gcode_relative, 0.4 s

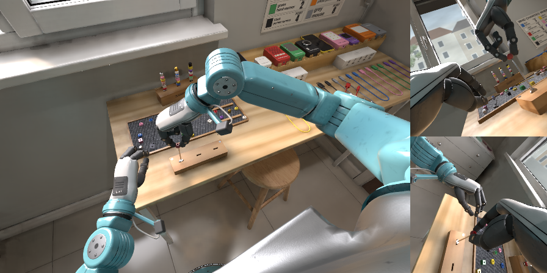R 450 -115 112, 0 0 -100, 50 87 -1, 1, tips 15 36 124, 16 58 126, 7 44 63. L 485 -26 59, 64 -49 -59, -60 15 -78, 2, tips 15 -38 124, 21 -55 125, 4 -56 125. Base. Camera 166 -36 523, 52 -29 -80, -49 -87 0

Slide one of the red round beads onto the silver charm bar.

T1 G91 G1 X-0.1 Y-0.4 Z-8.0 A0.0 B0.0 C0.0 S0.0
